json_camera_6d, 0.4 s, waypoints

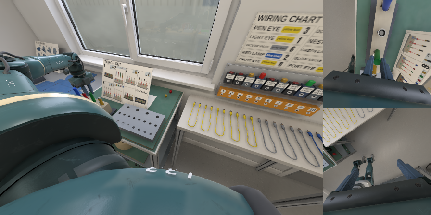R 481 67 50, 0 72 70, 79 43 -44, 110. L -456 -91 684, -1 72 69, 44 -62 65, 20. Base. Head 38 44. Camera 582, 0 -72 -70
{"right": {"position": [0.481, 0.067, 0.050], "rotation": [0.614, -0.549, 0.567, 0.790, 0.426, -0.441], "gripper": 0.110}, "left": {"position": [-0.456, -0.091, 0.684], "rotation": [-0.896, -0.310, 0.318, 0.444, -0.618, 0.649], "gripper": 0.020}, "base": [0.000, 0.000, 0.000], "head": [0.659, 0.769]}

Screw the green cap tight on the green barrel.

{"right": {"position": [0.481, 0.067, 0.050], "rotation": [0.614, -0.549, 0.567, 0.789, 0.427, -0.441], "gripper": 0.110}, "left": {"position": [-0.457, -0.091, 0.684], "rotation": [-0.897, -0.309, 0.317, 0.443, -0.618, 0.649], "gripper": 0.042}, "base": [0.000, 0.000, 0.000], "head": [0.657, 0.768]}
